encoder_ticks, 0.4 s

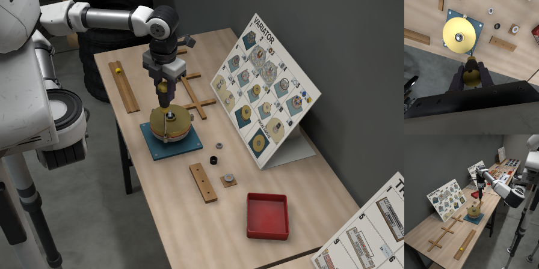R joints -95 103 68 129 65 99 109, 539 153 1087, 0 0 -100, 53 -85 0, 31. Torso joints 668. Base. Camera 248 -831 1982, 26 64 -72, 93 -36 3
969,3219,2817,3516,2793,3170,3291,31,668,0,0,2048

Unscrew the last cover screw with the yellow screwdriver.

970,3216,2824,3519,2800,3164,3290,0,668,0,0,2048
